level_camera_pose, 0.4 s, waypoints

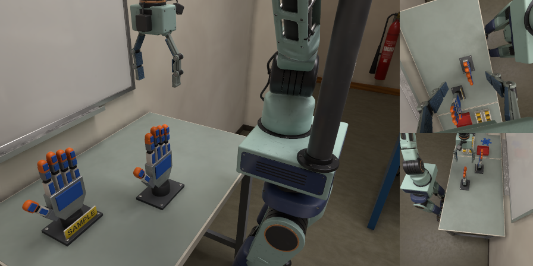R -111 264 784, 0 100 1, 88 0 -47, 105. Base. Camera 644, 0 48 88, 100 -1 0
R472566446500600501588500453105 B500500500

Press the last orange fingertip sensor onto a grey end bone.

done
